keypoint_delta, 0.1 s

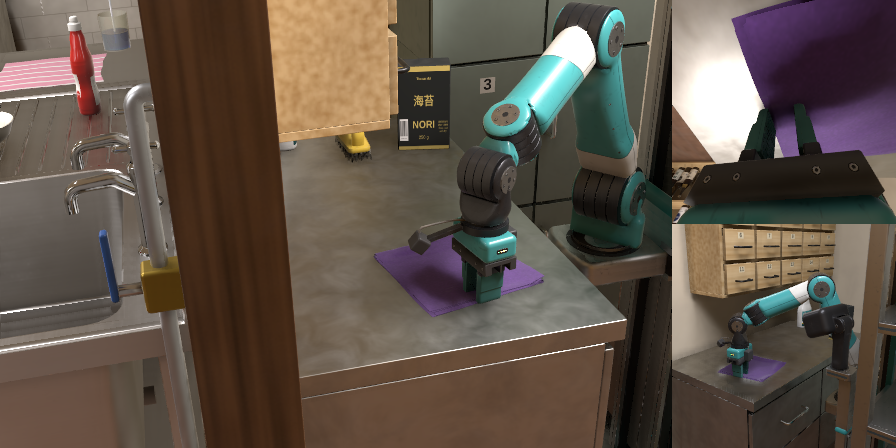R 187 676 1089, 0 100 1, -40 -1 92, 26. Camera 690, -2 46 89, 100 5 0

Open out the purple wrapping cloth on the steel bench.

R504501497495500496507501500
